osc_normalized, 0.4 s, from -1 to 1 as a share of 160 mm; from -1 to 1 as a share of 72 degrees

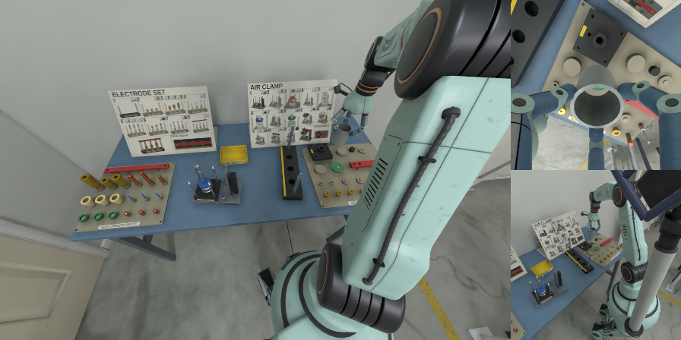R 369 -342 1081, 1 0 -100, -31 -95 0, 51, tips 0 -32 146, 30 18 146, -28 17 146. Base. Head -24 54. Camera 39 180 1520, 53 -24 -81, -41 -91 0

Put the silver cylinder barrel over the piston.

[-0.005, 0.483, 0.209, -0.004, 0.007, 0.149, 0.49, 0.000, 0.000, 0.000, 0.000, 0.000, 0.000, 0.000, 0.000, 0.000, 0.000, 0.000, 0.000, 0.000, 0.000]
